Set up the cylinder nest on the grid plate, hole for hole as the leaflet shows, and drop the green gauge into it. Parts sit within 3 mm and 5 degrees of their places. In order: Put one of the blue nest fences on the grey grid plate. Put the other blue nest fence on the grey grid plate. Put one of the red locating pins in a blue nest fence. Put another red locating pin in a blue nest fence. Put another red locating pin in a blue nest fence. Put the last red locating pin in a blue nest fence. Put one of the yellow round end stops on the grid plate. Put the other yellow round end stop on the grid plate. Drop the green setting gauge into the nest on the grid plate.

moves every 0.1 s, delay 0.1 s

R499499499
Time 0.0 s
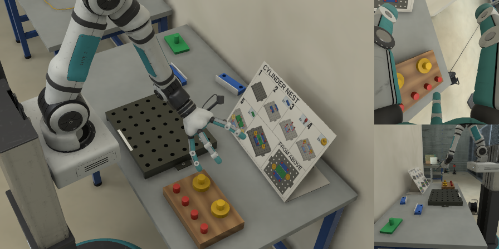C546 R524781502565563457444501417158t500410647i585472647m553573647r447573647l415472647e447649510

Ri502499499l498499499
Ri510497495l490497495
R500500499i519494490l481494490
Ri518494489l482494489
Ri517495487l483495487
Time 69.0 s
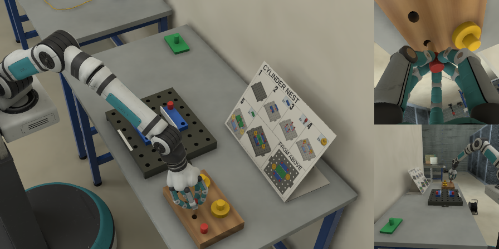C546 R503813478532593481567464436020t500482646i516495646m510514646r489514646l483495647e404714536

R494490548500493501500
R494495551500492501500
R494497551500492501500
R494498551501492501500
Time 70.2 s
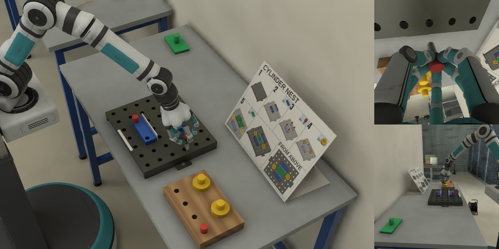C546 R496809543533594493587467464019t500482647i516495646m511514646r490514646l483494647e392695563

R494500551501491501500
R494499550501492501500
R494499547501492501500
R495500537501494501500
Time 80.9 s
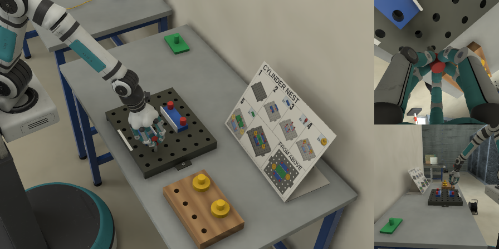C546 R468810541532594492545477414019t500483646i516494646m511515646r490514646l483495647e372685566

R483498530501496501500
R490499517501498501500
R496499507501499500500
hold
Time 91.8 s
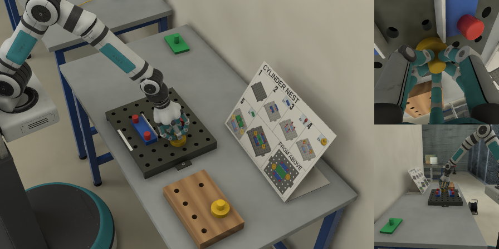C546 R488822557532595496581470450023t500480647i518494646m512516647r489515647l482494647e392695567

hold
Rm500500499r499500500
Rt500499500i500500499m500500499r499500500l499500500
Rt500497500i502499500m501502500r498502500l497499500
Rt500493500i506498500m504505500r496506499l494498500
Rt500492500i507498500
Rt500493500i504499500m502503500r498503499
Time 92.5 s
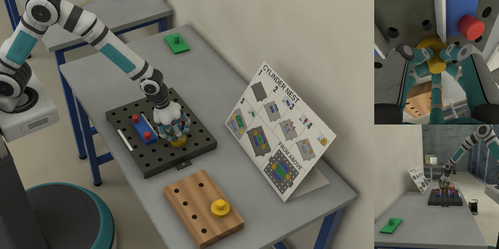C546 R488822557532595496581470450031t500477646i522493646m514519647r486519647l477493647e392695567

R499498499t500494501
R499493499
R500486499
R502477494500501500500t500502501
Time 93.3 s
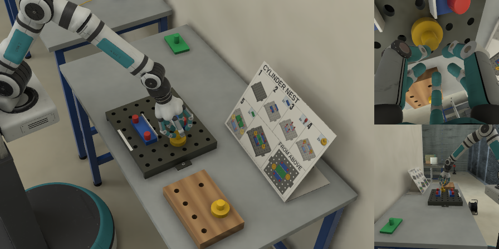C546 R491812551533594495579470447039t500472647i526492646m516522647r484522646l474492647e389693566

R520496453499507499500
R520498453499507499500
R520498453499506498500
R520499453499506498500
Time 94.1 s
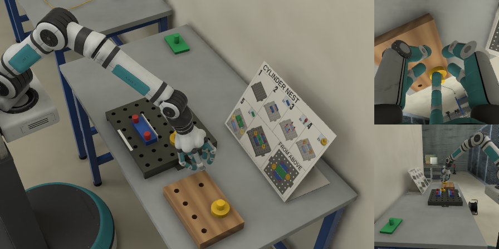C546 R510810510534593488567467434038t500473647i526492646m516522647r484522646l474492647e403707550

R520500454500507499500
R520502455500506499500
R518505457499506499500
R513506467499505499500
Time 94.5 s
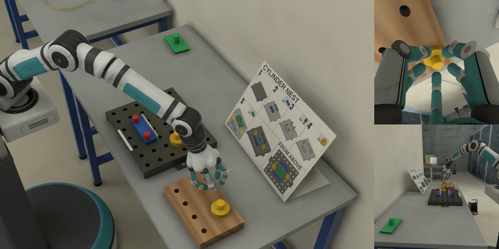C546 R520811490533593485561467428038t500473647i526492646m516522647r484522646l474492647e411720541

R509506478
R504502490500501499500
hold
hold
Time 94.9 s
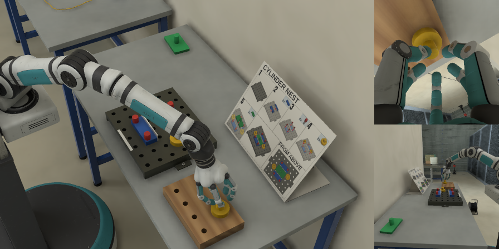C546 R524814480532593483557467425038t500473647i526492646m516522647r484522646l474492647e416731536

hold
R499505500499500499500
R499512501
R498515501
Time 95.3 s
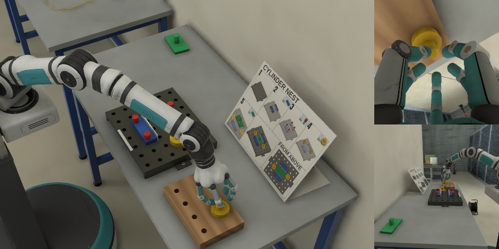C546 R524814480533593483557466425038t500473647i526492646m516522647r484522646l474492647e416731536

R498514501
R498513500
R499510500
R499504500
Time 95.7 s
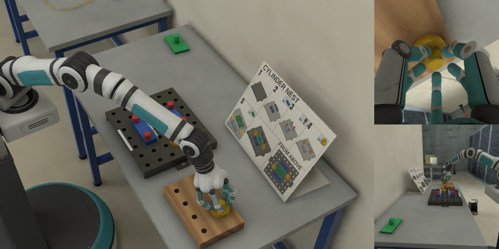C546 R524821480533593483557466425038t500473647i526492646m516522647r484522646l474492647e416733535

hold
Rt500498501
Rt500497501
Rt500499501m499498500r501499500l502501500
Rt500503501i496501501m497496500r503497501l505502500
Rm497496500l505502500
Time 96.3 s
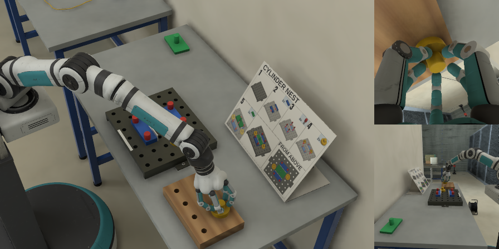C546 R524822480533593483557466425036t500475646i526492646m516521647r484521646l475492647e417733535

Rt500503501i496501500m497496500r503496500l506502500
Rt500504501i494502500m497495500r504495500l506502500
Rt500498501i494502500m497495500r504495500l506502500
Rt500498500i495502500m500499499r501499499l501500499
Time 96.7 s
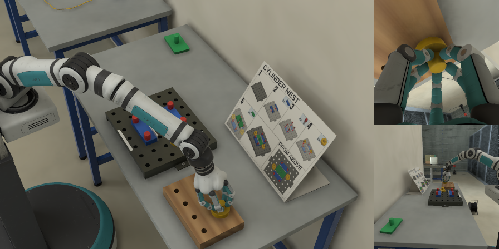C546 R524822480533593483557466425026t500480647i520493647m513518648r488517648l480494648e417733535

R499501500t500503499i498501499m497497498r502497498l504501498
Rt500509496i490503494m493491494r506491494l512504493
Rt500514494i483506489m488484490r511484490l519507489
Rt500516491i479507486m485480486r514480486l523507486
R499496500t500515492i479506487
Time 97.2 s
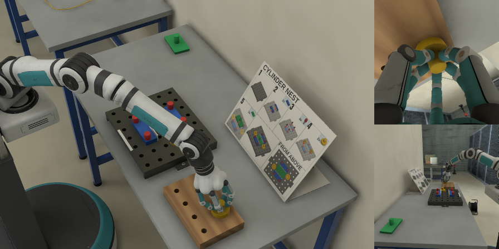C546 R524822480533593483557466425024t500481646i518494647m512517647r489516647l482494647e417734535

R499491500m486481487r513481487
R499485500i480506488
R498478501
R494470508499499499500
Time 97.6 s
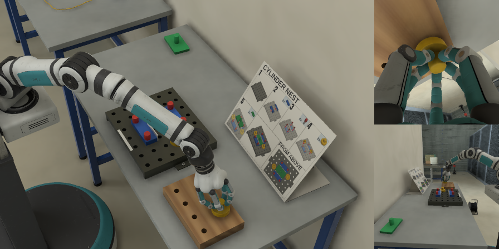C546 R524820480533593483557466425023t500481646i518494646m512516647r489515647l482494647e416732536

R489465516499497500500
R482463528500495501500
R476467537500494501500
R473474542499493501500
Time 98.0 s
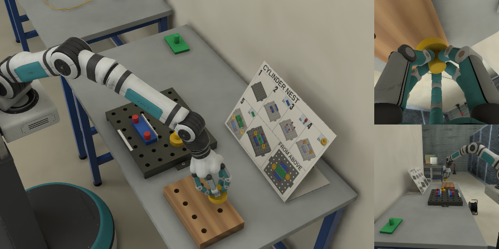C546 R520806486534593483560465428023t500481646i518494646m512516647r489515647l482494647e411720540

R471481544499493501500
R471488546500493502500
R470493547500492502500
R470497548500492502500
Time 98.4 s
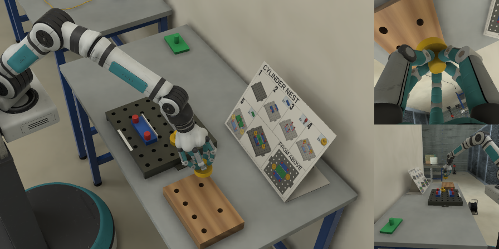C546 R508798505535593485567465435023t500481646i518494646m512516647r489515647l482494647e399703550

R469498547500492501500
R469498547500492501500
R469498547501492502500
R470499547501492502500
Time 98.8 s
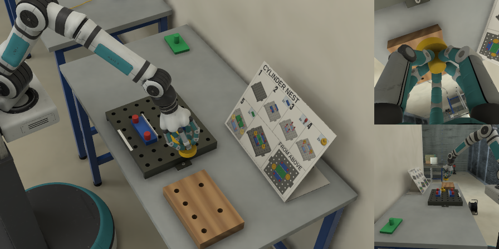C546 R495798525535593489575465444023t500481646i518494646m512516647r489515647l482494647e387693559

R470499547501492501500
R470499547501492501500
R470499547501492501500
R470499547501492501500
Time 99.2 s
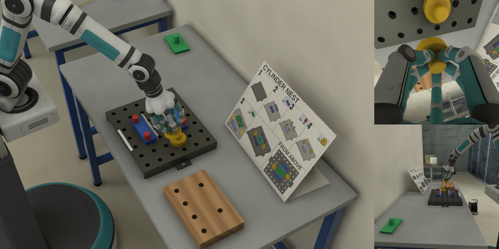C546 R482798546534594493582467453023t500481646i518494646m512516647r489515647l482494647e375686567

R470500547501492501500
R471503546501492501500
R471507546501492501500
R472512545501492501500
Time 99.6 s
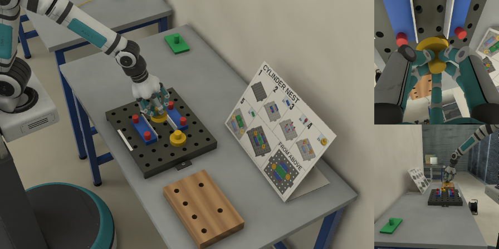C546 R470798566534594498587468463023t500481646i518494646m512516647r489515647l482494647e364683572

R473518543502492501500t500516492i479505488r513482488
R475525539502493501500
R477529535502494501500
R483526527501495501500
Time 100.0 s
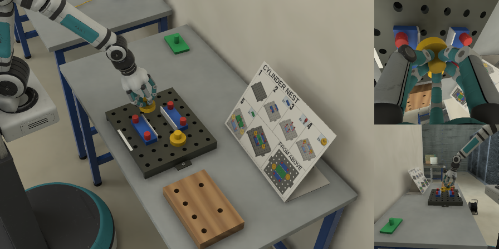C546 R458806585533594503591469472022t500481647i518494646m512515647r489515647l482494647e359682574

R489519518501496501500
R494509509
hold
hold
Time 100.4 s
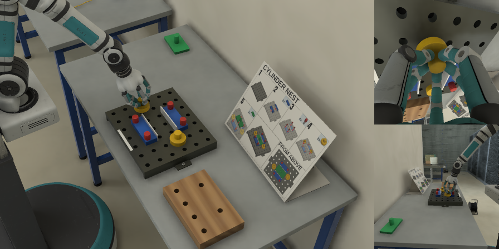C546 R452815594532595505593470477022t500481647i518493646m512515647r489515647l482494647e363683576

R500499499
hold
Rt500516491i479506487m487483488l522507487
R500500499
hold
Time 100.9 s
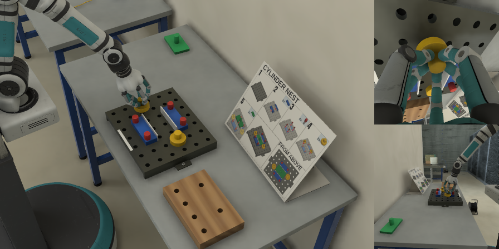C546 R452815594532595506593471477022t500481647i518494646m512515647r489515647l482494647e363683576

hold
R500499499
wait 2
R499502498
R499504498501500501500
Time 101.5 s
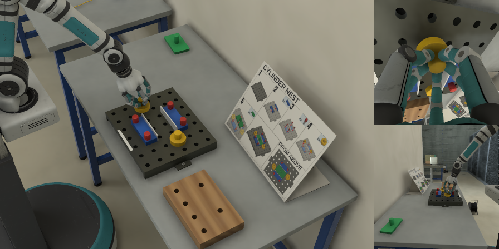C546 R453815594532595506593470477022t500481647i518494646m512515647r489515647l482494647e363683576

R499506499
R499506499
R499508499
R500510499
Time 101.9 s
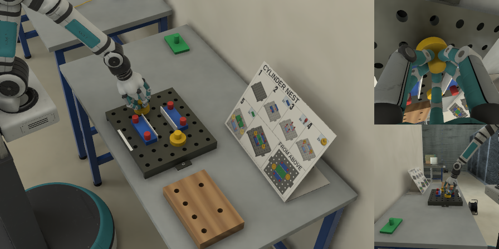C546 R452818594531595506593472477022t500481647i518494646m512515647r489515647l482494647e365683576

R500510499
R500507499
hold
R499500499
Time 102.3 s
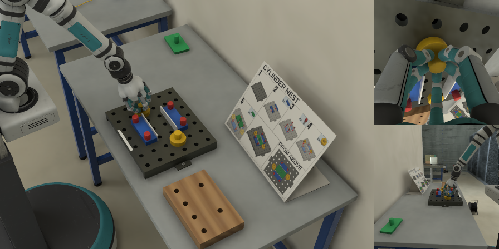C546 R452822594531595507593472477022t500481647i518494646m512515647r489515647l482494647e369684577

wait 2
R500500499t500513494i483505491m490487492r509487492l517505491
Rt500504498i494502497m496496497r503495497l506502497
Rt500499500i501500500m500501500r500501500l499500500
hold
Rm500500499r500501500
Rt500499500i500500499m500500499r499500500l499500500
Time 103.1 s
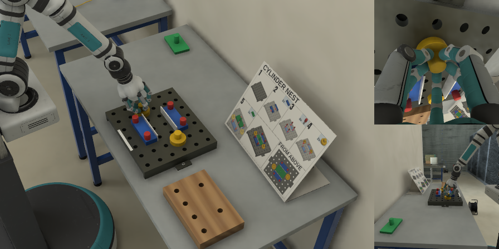C546 R452822594531595507593472477027t500479647i520493647m513517647r488517647l480494647e369684577

Rt500497500i502499500m501502500r498502500l497499500
Rt500493499i507498499m503505500r495506499l493498499
Rt500492499m503505500r496505499l494498499
Rt500493500i504499500m502503500l496499500
R499499499l499500500
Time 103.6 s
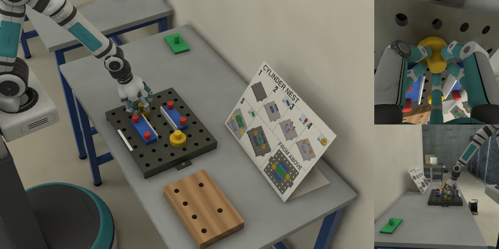C546 R452822594531595507593472477038t500473646i525491646m516521647r484521646l475492646e369684577

R499493499t500497501
R500485501
R502476508t500502500
R504473518500499500500t500503500
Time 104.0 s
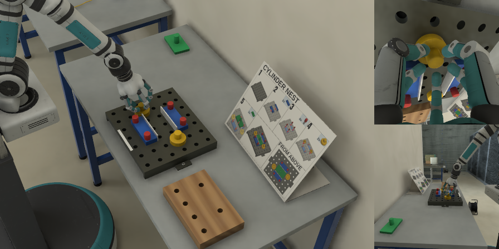C546 R452818594531595507593472477041t500469646i526491647m516522647r484522646l474492647e367684577

R508479534501498500500t500503500
R512488546502497500500
R514495552503496500500
R514498554503496500500
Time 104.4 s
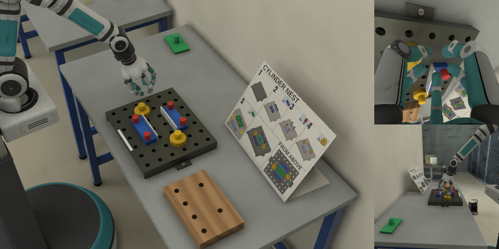C546 R456811610531595509594472480039t500473646i526491647m516522647r484522646l474492647e364683579

R513499554503497500500
R513499553503496500500
R514499553504496500500
R514499553503496499500
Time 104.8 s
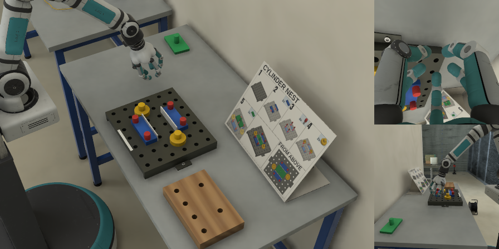C546 R462810634530595514595473484039t500473646i526491647m516522647r484522646l474492647e372687587

R513499552503497499500
R513499552502497499500
R513499553502497499500
R513499553502497499500
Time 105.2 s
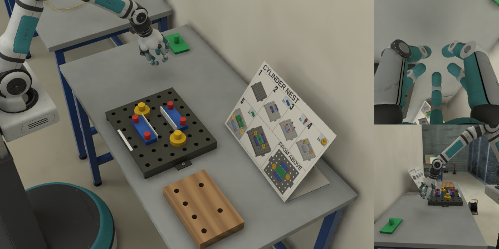C546 R468810658530594517595472487039t500473646i526491647m516522647r484522646l474492647e380692597

R514500552501497499500
R514501552500496499500
R513503553500497499500
R513505552500497498500
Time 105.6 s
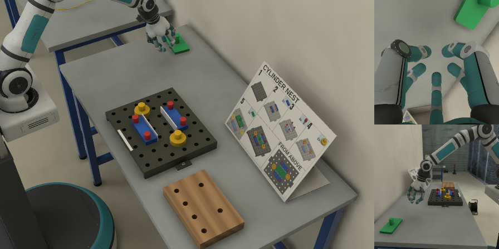C546 R474811681529594519596472492039t500473646i526491647m516522647r484522646l474492647e387701609

R513508552499497497500
R513511551498498497500
R512514550497498497500
R512515547496498497500
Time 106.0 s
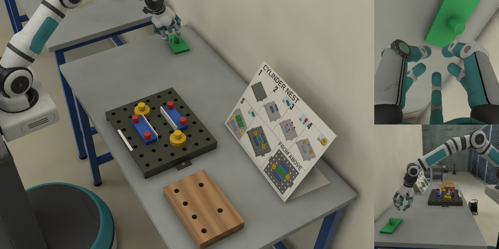C546 R479815704532593517595469496039t500473646i526491647m516522647r484522646l474492647e394715623

R509513537497499497500
R506509525498499497500
R503503512
hold
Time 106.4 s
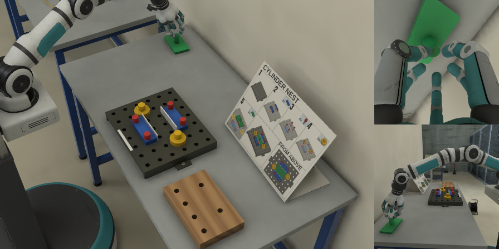C546 R483821719535593513594465499039t500473646i526491647m516522647r484522646l474492647e397734635

hold
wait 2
R500498499
R500502499m499500500
R499508498t500503499i495502498m496495498r503496498l506502498
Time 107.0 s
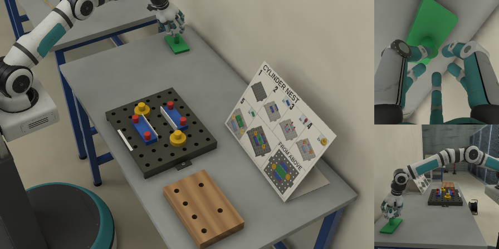C546 R483821719535593513594465499039t500473646i526491647m516522647r484522646l474492647e397736635

R499513498501500500500t500501500i499501500m499499500r500500501l501500500
R499515499t500501500i497501499m498498499r501498500l503501499
R500515499t500506498i492503497m495493497r505493497l508502497
R499512498t500499500i501500500m500500501r501500500l500499500
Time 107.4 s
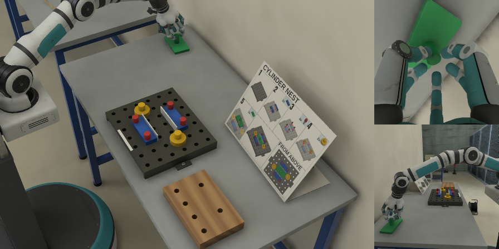C546 R483826719535593514594465499035t500474646i524492646m514520646r485521646l477493646e398737636

R499507498t500499501i503499501m502503501l497499501
Rl495498502
Rl497499501
Rl499500501
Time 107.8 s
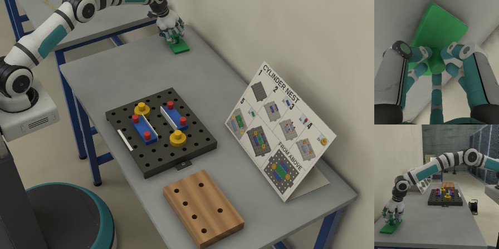C546 R483830719535593514594465499034t500475646i524492646m514520646r486520646l477492646e398739636

Ri500500501
hold
hold
R500498498
hold
R499498498
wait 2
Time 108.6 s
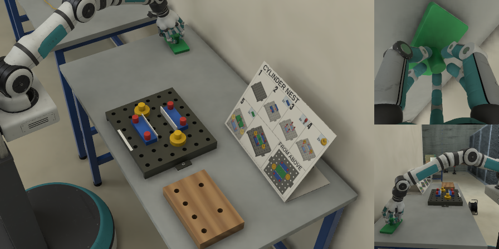C546 R482830719535593514594465499035t500475647i524492647m515521646r486521646l476492647e398739636

Rt500502500i498501500m500499501r500499501l502501500
Rt500505500i495502500m498497501r502496501l505502500
Rt500505500i495502500m497496500l505502500
Rt500505500i494502500m496495500r504495500l506502500
Rt500505500i494502500m496495500r504495500l506502500
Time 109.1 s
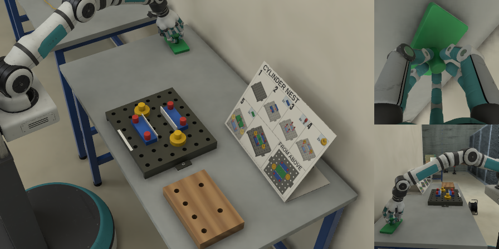C546 R482830719535593514594465499027t500479647i520494647m513518647r487518647l480494647e398739636

Rt500500499i494502499m499499499r504495499l501500499
Rt500504497i494502496m496494496r504494496l507502496
Rt500510494i487504491m491488491r509488491l514504491
Rt500515492i480506486m487482487r513483486l521507487
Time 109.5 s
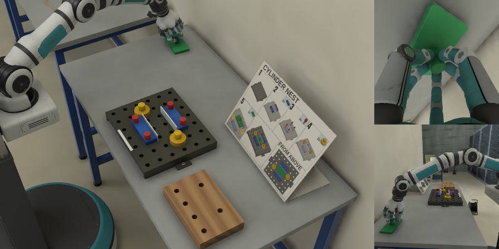C546 R482830719535593514594465499024t500480646i518494647m512517647r489515647l482494647e398739636

Rt500515492i479507487r513482487l521507487
R500497499
R500493499i480506488r512483488
R500486497
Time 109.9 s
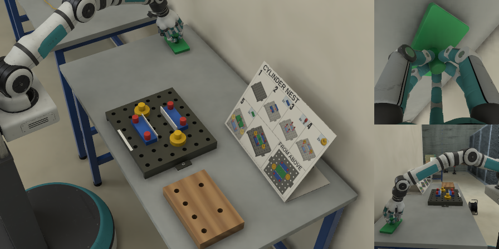C546 R482830719535593514594465499021t500481646i517495646m511515646r489515646l483494646e398739636

R499475491
R498465482
R496462470500499501500
R495463461
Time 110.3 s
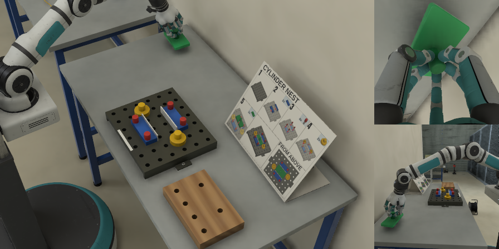C546 R482819714535593514594465499021t500481646i517494646m511515646r489515646l483494646e397731633

R496467454499499502500
R496472451
R495479449500499502500
R494484447500499502500
